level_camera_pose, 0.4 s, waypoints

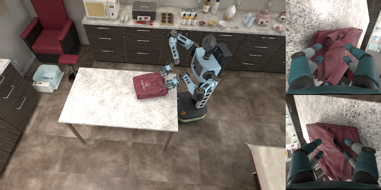R 221 1430 1260, -73 67 -16, 65 75 14, 55, tips 19 -36 131, 19 35 131, -19 36 131, -19 -35 131. L 273 1429 1078, -73 67 -15, -65 -75 -14, 55, tips 19 36 131, 19 -36 131, -19 -35 131, -19 35 131. Base. Camera 1540, 1 83 56, 100 -1 0
R555858565427567484565575514055t500500500i500500500m500500500r500500500 L568857520427567485435425486055t500500500i500500500m500500500r500500500 B500500500

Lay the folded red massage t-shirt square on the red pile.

R557849565437577487575564516068t500494500i500507500m500508500r500493500 L570849520437576486425435484069t500508500i500492500m500493500r500507500
